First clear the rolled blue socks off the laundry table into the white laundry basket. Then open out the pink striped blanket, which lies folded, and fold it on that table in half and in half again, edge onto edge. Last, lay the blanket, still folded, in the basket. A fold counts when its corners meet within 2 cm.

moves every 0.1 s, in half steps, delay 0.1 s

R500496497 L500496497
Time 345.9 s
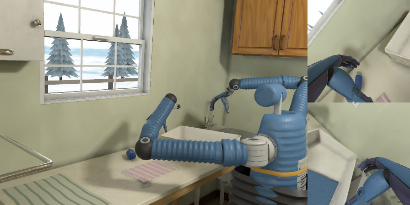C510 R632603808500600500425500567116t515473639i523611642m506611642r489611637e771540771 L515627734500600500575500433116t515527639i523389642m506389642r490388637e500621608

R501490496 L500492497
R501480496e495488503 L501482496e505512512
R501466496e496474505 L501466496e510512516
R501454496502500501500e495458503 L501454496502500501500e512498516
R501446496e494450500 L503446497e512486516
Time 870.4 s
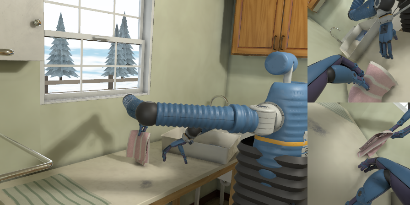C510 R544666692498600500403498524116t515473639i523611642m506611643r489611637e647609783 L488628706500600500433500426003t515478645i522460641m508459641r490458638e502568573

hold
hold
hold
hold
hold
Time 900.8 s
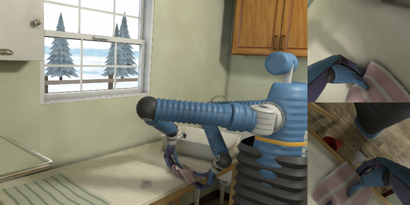C510 R574679661428530563521595479043t515513644i523570643m506570642r489571637e600588739 L548674685548577457557436449003t514477645i522460642m508459642r490457638e502565589

Ri500499500
Ri500499499m499499500
hold
hold
Ri500499500m500499500
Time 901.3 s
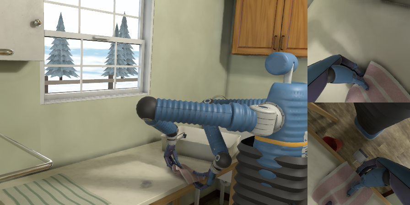C510 R573679661429530563522595479042t515513644i523570642m506570642r489571637e599585738 L548674685548577457557436449003t514477645i522460642m508459642r490457638e501565589

hold
R502492501498500499500e508512512
R503486500495500496500e516522524
R508480497494500492500i500500501e520530528
R511476494492500491500i500501500m500501500e521526531
R511474494491500492500i500501500e520526525
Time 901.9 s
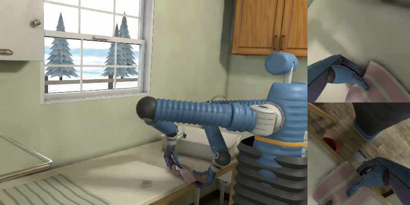C510 R574677661430534562525594477042t515513644i523569642m506569642r489571637e602589742 L548674685548577457557436449003t514477645i522460642m508459642r490457638e501565589

R508474497491500492500e522524527
R505474497492500491500e522526527
R504476498494500492500e519520524
R503486500495500496500e512514513
hold
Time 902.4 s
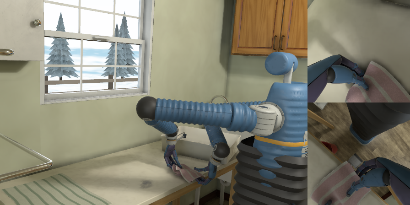C510 R575671659433545559533589469043t515513644i523570642m506570642r489571637e607595749 L548674685548577457557436449003t514477645i522460642m508459642r490457638e501565589

hold
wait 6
R503496500
hold
hold
R508498509e514520512
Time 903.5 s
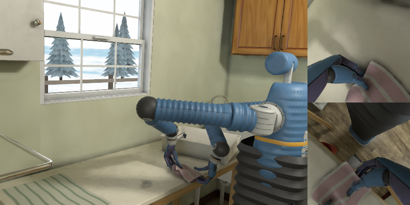C510 R575671659433546559533589469043t515513644i523570642m506570642r489571637e608595750 L548674685548577457557436449003t514477645i522460642m508459642r490457638e502565589

R514500520e530544526
R516500524e532542527
R511500520
R499498507
R485496493
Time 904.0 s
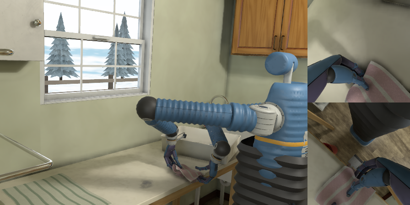C510 R578672664433546559533589469043t515513644i523570642m506570642r489571637e613602755 L548674685548577457557436449003t514477645i522460642m508459642r490457638e501566589

R477496480e493518483
R476496479e503546484
R479496484
R485494493e494500492
R495494503e494482500
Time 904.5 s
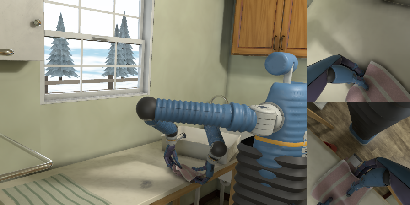C510 R571671660434546559533589469043t515513644i523570642m506570642r489571637e613607752 L548674685548577457557436449003t514477645i522460642m508459642r490457638e501566589

R508496515e504484511
R512496516e508492515
R506496508500500500500e505500507
hold
hold
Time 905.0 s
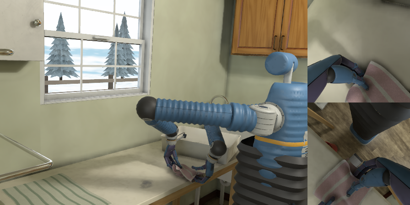C510 R572671662433546559533589469043t515513644i523570642m506570642r489571637e613604754 L548674685548577457557436449003t514477645i522460642m508459642r490457638e501565589

hold
hold
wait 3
R508492497498500499500t500496499i500504500m500504500r500504500
R514488493t500492499i500508500m500508500r500507500
R516488490497500497500t500489498i500511500m500511500r500510500
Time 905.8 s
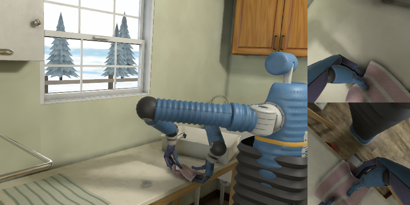C510 R572671662434546559534589468044t515512644i523570642m506571642r489572637e613604754 L548674685548577457557436449003t514477645i522460642m508459642r490457638e501566589

R518490489495500496500t500488498i500511500m500511500r500511500
R519492487497500495500t500489498i500511500m500511500r500511500
R517492486497500495500t500488498i500511500m500511500r500511500
R516494488495500496500t500489501i500511500m500511500r500511500 L499496504
R515498489494500495500t500492500i500509500m500509500r500509500 L495496506
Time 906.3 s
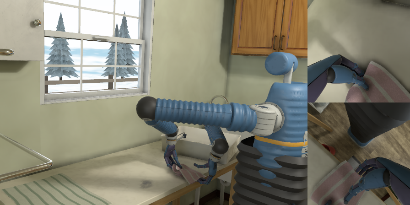C510 R576669659435551557537586466077t515496642i523588642m506588642r489588637e613606753 L548674685548577457557436449003t514477645i522460642m508459642r490457638e501566589

R511504494494500495500t501500501i500505500m500505500 L495496506
R507510495495500493500t500496498 L500498503
R504514498494500492500
R502514501492500493500t500497499
R499512504494500495500t500498498
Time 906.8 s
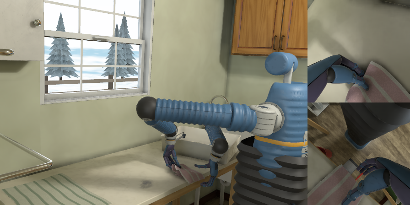C510 R578672657439557554542582461093t515488643i523596642m506596642r489597637e614609753 L547674686548577457557436449003t514477645i522460642m508459642r490457638e501566589

R498510506495500496500
R496508505495500496500
R495506506497500497500
R492504509497500497500
R491502511
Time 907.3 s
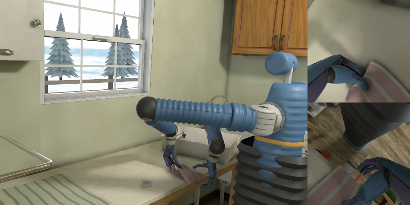C510 R577675658441562552545578458095t515486641i523596642m506596642r489597637e617611756 L547674686548577457557436449003t514477645i522460642m508459642r490457638e502566589

R493500508498500499500
R500498503
hold
hold
hold
Re493484499
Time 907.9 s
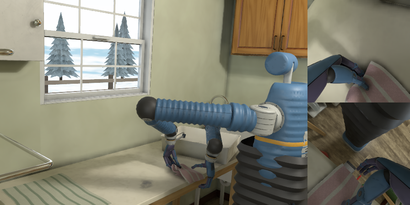C510 R575676659442563551546577457095t515486641i523596642m506596642r489597637e618611757 L547674686548577457557436449003t514477645i522460642m508459642r490457638e502566589

Re481454497
Re472432492
Re471422491
Re471420488
Re472420484
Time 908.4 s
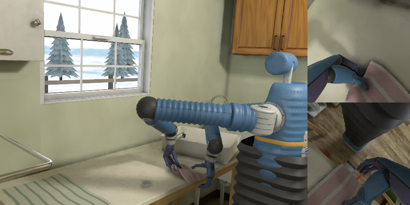C510 R575676659442563551546578457095t515486641i523596642m506596642r489597637e613598756 L547674686548577457557436449003t514477645i522460642m508459642r490457638e502566589

Re475424481
Re476422479
Re477424475
Re484448481
hold
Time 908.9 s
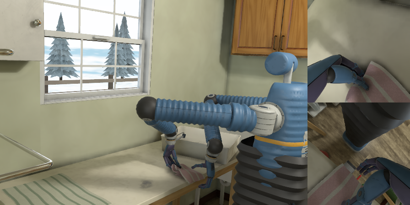C510 R575676659442563551546578457095t515486641i523596642m506596642r489597637e606577750 L547674686548577457557436449003t514477645i522460642m508459642r490457638e501566589

hold
hold
R501506498503500503500t500498500i500503500m500503500r500502500e497518495 L507496495
R503514497506500508500t500495500i500506500m500506500r500506500e495534490 L511496491
R503516497508500509500t500493500i500509500m500509500r500509500e497542492 L515496489
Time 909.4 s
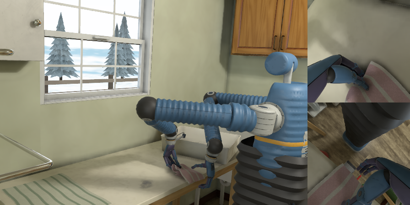C510 R575677659441563552546578458096t515486641i523597642m506597642r489598637e605575749 L548674686548577457557436449003t514477645i522460642m508459642r490457638e502566589

R504514498508500509500t500492499i500510500m500510500r500511500e498542490 L515496489
R502512501509500511500t500492498i500509500m500509500r500509500e498540490 L515496489
R500512503509500511500e498536490 L513498491
R495508506508500509500e503536497 L510498495
R491504511506500508500e507534504
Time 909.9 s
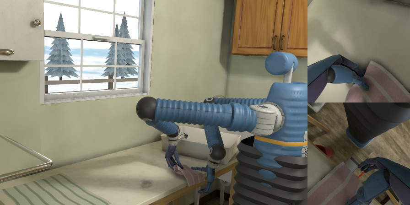C510 R575680659437554556539584463116t515475640i523610642m506610642r489611637e604585747 L550674683548577457557436448003t514477645i522460642m508459642r490457638e501566587

R486500517508500507500e515544513
R481496518506500505500e523552520
R481496518503500505500e527552526
R482496521e529548525
R483496520e521530518
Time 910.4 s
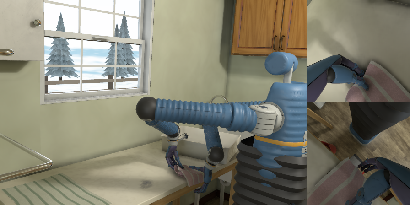C510 R570681664434547559534588468116t515474639i523611642m506611642r489612637e609596751 L551674683548577457557436449003t514477645i522460642m508459642r490457638e501566587

R486496517502500501500
R487494512
R488496511
hold
R500496503
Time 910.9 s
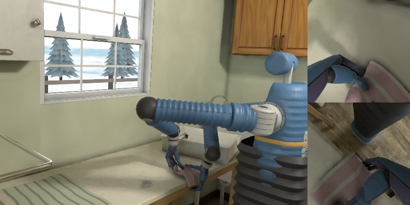C510 R565681668434546559533589469116t515474639i523611642m506611642r489612637e612598755 L551674683548577457557436449003t514477645i522460642m508459642r490457638e501566587

hold
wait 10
R503494500t500507502i500499500m500499500r500499500
R504494498t500511502i500495500m500496500r500495500
R504492498t500513502i500492500m500492500r500492500
R505492497t500509503i500490500m500490500r500490500
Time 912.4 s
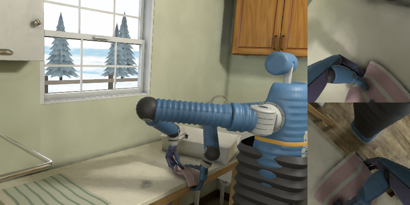C510 R565680668434546559533589469115t515480641i523609642m506610642r489610637e612598755 L551674683548577457557436449003t514477645i522460642m508459642r490457638e501566587

R507494495t500511501i500490500m500489500r500489500
R511496494t500511501i500489500m500489500r500489500
R513498491t500511500i500489500m500489500r500489500e503520497
R515498489t500504500i500489500m500489500r500489500e508534499
R516498488t500503500i500489500m500489500r500489500e510538498
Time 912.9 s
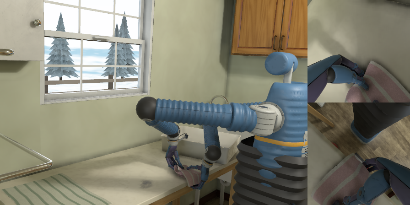C510 R567679667434546559533589469084t515496643i523594642m506595642r489595637e612599754 L551674683548577457557436449003t514477645i522460642m508459642r490457638e501566587

R515496489i500489500m500489500r500489500e508534497
R515494489i500495500m500495500r500495500e504524495
R513492491t500505498i500495500m500495500r501500500
R512486492t500503500m500496500r500501500
R511484494498500499500t500505501i500499500m500499500
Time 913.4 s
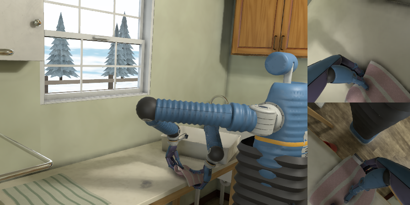C510 R570679664434546559533589469066t515500643i523581642m506581642r489582637e614606753 L551674683548577457557436449003t514477645i522460642m508459642r490457638e501566587

R511480494497500497500t500501500i500499499
R508478497497500497500t500507502i499495499m500496499r500499500
R505478497t500506501i500495499
R505480497498500499500t500507501m500497499
R507480495497500497500t500498499i500500501m500499500r500499500 L503496500
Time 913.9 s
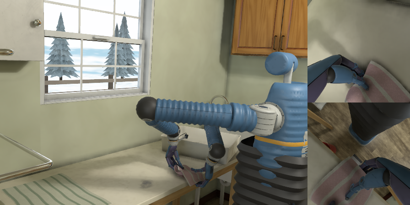C510 R572675662434548558535588467056t515507644i523577642m506578642r489582638e613605754 L551674683548577457557436449003t514477645i522460642m508459642r490457638e501566587

R507482498t500497499i500501501m500499500r500495500
R504482498498500499500
R504482498498500496500r500497500
R504482498
R503484500498500499500
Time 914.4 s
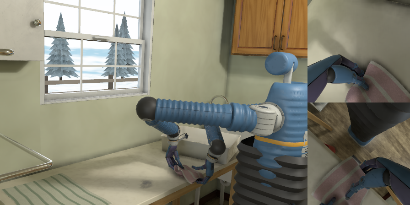C510 R573672661435550557537587466056t515506644i523577642m506577642r489577638e613603754 L551674683548577457557436449003t514477645i522460642m508459642r490457638e501566587

hold
hold
hold
R504500498t500501500i500499500r500499500
R507502498t500504500i500495499m500496500r500496500
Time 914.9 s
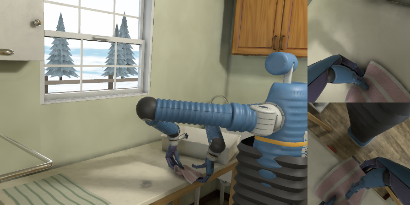C510 R573670661436552557538586465056t515506644i523577642m506577642r489577638e614603755 L551674683548577457557436449003t514477645i522460642m508459642r490457638e501566587

R507502498t500508501i500492500m500493500r500492500
R504502498t500510501i500490500m500490500r500490500
R504502498t500511500i500489500m500489500r500489500
R505502497t500511500i500489500m500489500r500489500
R505502497t500511500i500490500m500489500r500490500
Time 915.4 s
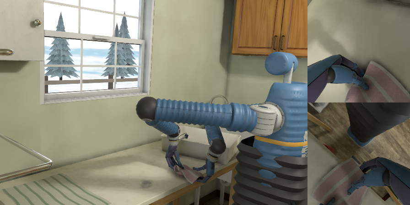C510 R573671661436552557538586465031t515519645i523564642m506565642r489565638e613603754 L551674683548577457557436449003t514477645i522460642m508459642r490457638e501566587

R505502497t500508500i499495498m500497499r500494500
Rt499500500i500499500m500499500r500499500
R506500500t500501499i500499500m500498500r500498500
R507502498t500509500i500496500m500497500r500496500
R505502497t501523499i499489496m500494498r500495500
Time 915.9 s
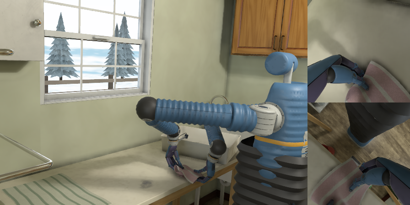C510 R574672660436552557538586465016t515527644i523557642m506557642r489557638e613604754 L551674683548577457557436449003t514477645i522460642m508459642r490457638e501566587

R505502497t502529497i498486495m500492497r500495500
Rt501516498i499491497m500494498r500495500
Rt501508498i499494498m500496499
Rt500504499i499495499m500497500r500497500
Rt500502499i499497499
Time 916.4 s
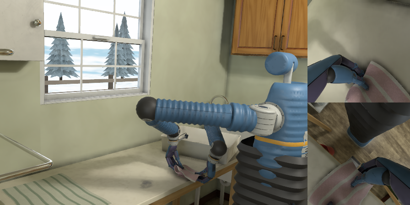C510 R575673660436552557538586465002t515536644i523552641m506553641r489549638e613605753 L551674683548577457557436449003t514477645i522460642m508459642r490457638e501566587

Rt500502500i500497500r500498500
Rt500501500m500498500r500498500
Rt501500500i500498500
Ri500499500
hold
R503498500t500504500i500497500m500498500r500499500
Rt500508499i499495498m500497499
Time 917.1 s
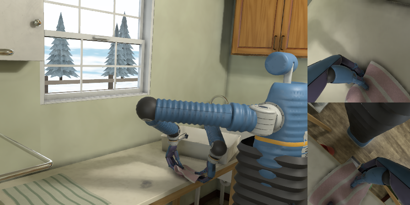C510 R575673660436552557538586465003t515534644i523551642m506551642r489547638e613605753 L551674683548577457557436449003t514477645i522460642m508459642r490457638e501566587

R504500498t500509499
Rt501509499i499495498
R504500498m500497499r500499500
hold
Rt501509499m500496499
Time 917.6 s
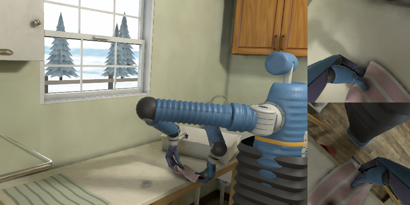C510 R575674659436552557538586465001t515535644i523550642m506551642r489546638e613605753 L551674683548577457557436449003t514477645i522460642m508459642r490457638e501566587

R504498498
R504500498t501510499i499494498
Rr500499500
hold
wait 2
R500480503492500493500
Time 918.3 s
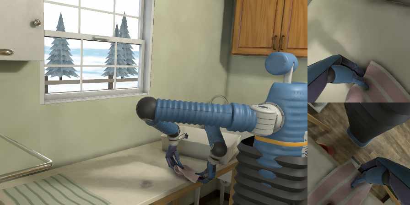C510 R575674659436552557538586465001t515535643i524550642m506551643r489544638e613606753 L551674683548577457557436449003t514477645i522460642m508459642r490457638e501566587

R498464506486500485500
R495450509483500480500
R492444512480500477500
R488440514478500476500
R487442515480500477500
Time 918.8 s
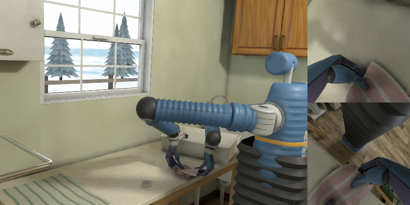C510 R574665661445568548550573454000t515535643i524550642m506551643r489544638e617603759 L551674683548577457557436449003t514477645i522460642m508459642r490457638e501566587

R488452514483500483500m499496498
R492462509488500487500
R496478505494500492500
R500490500497500497500
R504496498m500496498
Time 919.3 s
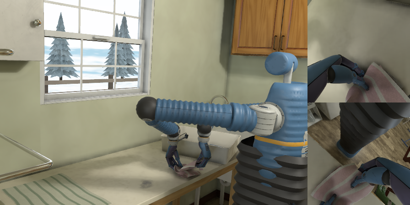C510 R571656663455580539559560446000t515535643i524550642m506551643r489544638e621601765 L551674683548577457557436449003t514478645i522460641m508459642r490457638e501566587

hold
hold
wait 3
L505494497t503466496i495515491m497508495r500500499
L511488494t502479499i499502496m498498498r499491501
L512486492t501500500i502481500m499479501r500484501
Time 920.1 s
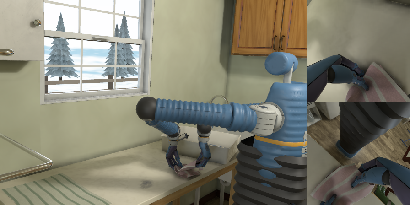C510 R571656663455580539559560446000t515535643i524550642m506551643r489544638e622601765 L551673682548577457557436449003t514477645i523460641m506459642r489457638e501566587

L511488494t501512499i501473501m500476500r500473500
L508490494t501518499i500478501m500479500
L507490495t500514499i499483501m500486500
L508490497t500504499i499493500m500493500
L508490497m500495500
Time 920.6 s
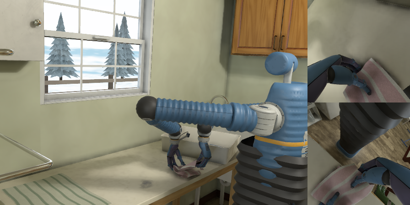C510 R572656663455580539559560446000t515535643i524550642m506551643r489544638e622601765 L553671681548577457557436448045t515490644i523430642m506430642r489428638e502565585

L505492497t500499500m500499500
L505492497
L505494497
L503494500
L490492512
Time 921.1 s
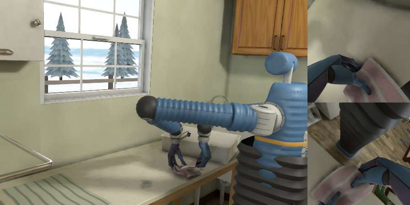C510 R572656663455580539559560446000t515535643i524550642m506551643r489544638e622601765 L554670680548577457557436448046t515489644i523428642m506428642r489428638e502564584

L478490523
L474486527499502502500
L475478526500504503500
L480456520506512505500e502476501
L484438510511522509500e504464490
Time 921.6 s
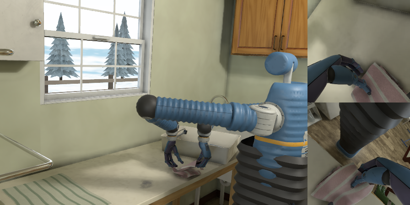C510 R572656663455580539559560446000t515535643i524550642m506551643r489544638e622601765 L548667685546577456557437447046t515489644i523428642m506428642r489428638e502563587

L483442498514528512500
L479460487513530509500
L473476479516532506500
L471486475516534506500
L468490473516534506500
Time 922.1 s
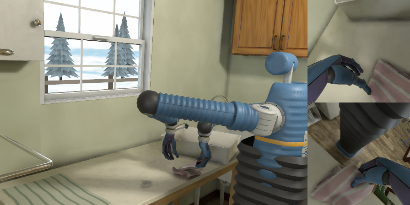C510 R572656663455580539559560446000t515535643i524550642m506551643r489544638e622601765 L540657683528586457544449426046t515489644i523428642m506428642r489428638e502557578

L465490470515534505500
L467490468515536505500e508506430
R503492503 L467492468516536506500e511506433
R498474506495500493500 L467492468516534506500
R491454511489500488500 L471494467516534506500
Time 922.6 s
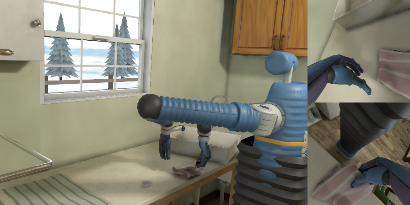C510 R572655663455580539560559446000t515535643i524550642m506551643r489544638e622601765 L530655676510593464519463409046t515489644i523428642m506428642r489428638e504558561

R486436517485500484500 L476494463516534506500
R484432518482500481500 L486496458516534503500
R486430517483500480500 L495500454514534499500
R486428517484500481500 L502502449513536498500
R487426515486500483500 L512506444512536495500
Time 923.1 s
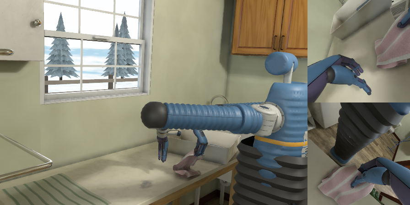C510 R568640666469591526568540439000t515535643i524550642m506551643r489544638e624598769 L524656665498597476490476403046t515489644i523428642m506428642r489428638e510563541

R488424514485500484500e497492500 L521508442512536495500e532518427
R492420512486500485500e495466503 L527508439512536495500e532518430
R495418509488500487500t501510499e492430506 L528508440512536495500e536520431
R495414509489500488500e490430502 L527508439512536495500
R496416507488500487500e491452498 L527512439511534494500
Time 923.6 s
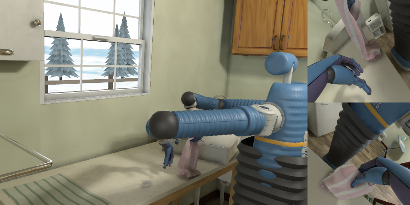C510 R566620668482597514572523435000t515536643i524550642m506551643r489544638e624588771 L529659650496599489458489410046t515489644i523428642m506428642r489428638e518568521

R498416506488500487500m500495498e494440500 L527510441511534494500
R499416507491500487500e494432500 L525508447511532494500
R503418503492500491500r500499500e491446495 L520506459508524497500e527510465
R507424498494500492500i498493498e489468491 L514504472505516497500e516504482
R508420497495500496500e489466488 L508496488e505498494
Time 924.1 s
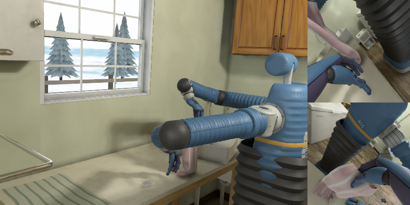C510 R566599669493600505574509434000t515536643i524551643m506551643r489544638e624573772 L535662637499600500435499424046t515489644i523428642m506428642r489428638e528573507

R510428495495500496500e486472488
R511428494497500495500e489472488
R513430491495500493500i499493497e489472488
R522446484e491478489 Le499504502
R528462480e494482492 L503496500
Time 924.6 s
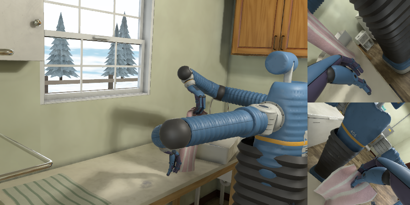C510 R568580667498600500575502433000t515536643i524550643m506551643r489543638e622564770 L535662636500600500434500425046t515489644i523428642m506428642r489428638e529572506

R534484473498500499500
R535486472
R535496472
R532498475
R522498484
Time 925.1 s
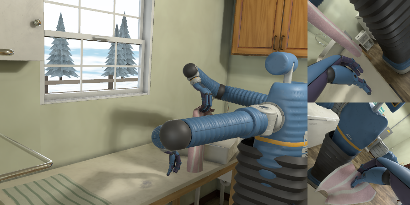C510 R576577660498600500575501433000t515536643i524550643m506551643r489543638e621562769 L535662636500600500434500425046t515489644i523428642m506428642r489428638e529573506

R511496494
hold
hold
hold
hold
